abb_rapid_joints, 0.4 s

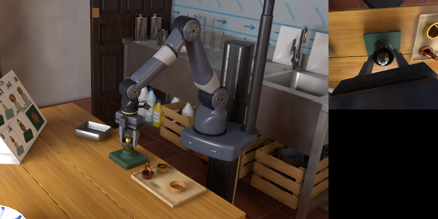R joints 21 35 91 0 54 -20, 470 -159 90, 0 0 -100, 2 100 0, 58. Torso joints 463. Camera 1556 733 786, -77 -52 -36, -57 82 6
MoveAbsJ [21.3,35.5,90.9,0.1,53.8,-20.3], vmax, fine, tool0;
g_MoveTo 58.0;
Set_torso [463.4];

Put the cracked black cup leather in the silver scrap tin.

MoveAbsJ [21.3,34.1,90.3,0.1,55.8,-20.4], vmax, fine, tool0;
g_MoveTo 51.8;
